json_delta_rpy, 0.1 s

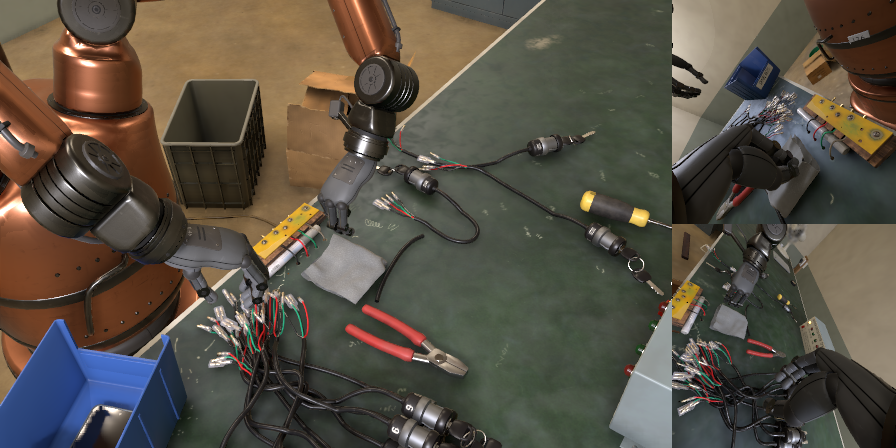R 518 -71 193, 0 0 -100, 62 79 0, 24, tips 12 21 104, 18 58 105, 3 57 105, -11 58 102. L 461 194 58, 0 0 -100, -1 100 1, 0, tips 12 -34 104, 18 -42 105, 4 -41 105, -10 -42 102. Camera 933 -371 755, -47 55 -69, 79 61 -5

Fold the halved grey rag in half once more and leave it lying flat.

{"right": {"grip": 0.30}, "left": {"position": {"x": -0.4, "y": 0.5, "z": -7.3}}}
